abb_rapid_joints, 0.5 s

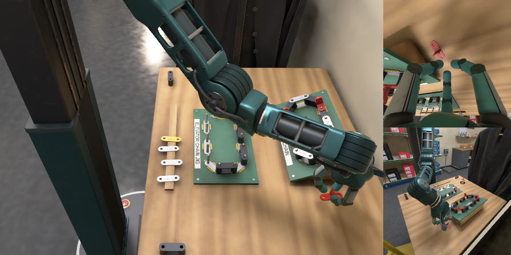R joints 35 39 53 43 -83 109, 545 -223 64, -1 12 -99, -81 -58 -6, 18, tips 0 -18 152, 15 9 153, -15 8 152. Torso joints 776. Base. Camera 177 -681 752, 4 71 -70, 100 -5 1
MoveAbsJ [35.4,38.8,53.0,43.0,-82.7,109.1], vmax, fine, tool0;
g_MoveTo 18.1;
Set_thumb [0.0,-17.8,152.5];
Set_index [15.1,8.7,152.7];
Set_middle [-14.6,8.4,152.5];
Set_torso [775.8];
Set_base [0.0,0.0,0.0];

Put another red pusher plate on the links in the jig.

MoveAbsJ [32.4,42.6,42.1,43.6,-75.0,106.9], vmax, fine, tool0;
Set_thumb [0.0,-17.3,152.7];
Set_index [15.8,8.7,152.3];
Set_middle [-14.6,8.5,152.1];
Set_base [0.1,0.0,0.0];
